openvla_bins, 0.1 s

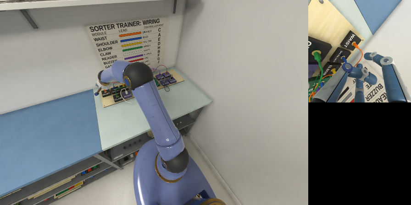R -386 -123 791, -46 7 88, -46 -87 -17, 31, tips 0 29 102, 18 11 147, -18 10 146. Base. Camera 654, 0 -64 -77

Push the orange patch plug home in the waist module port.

128 128 128 128 128 128 55 128 128 128 128 128 128 128 128 128 128 128 128
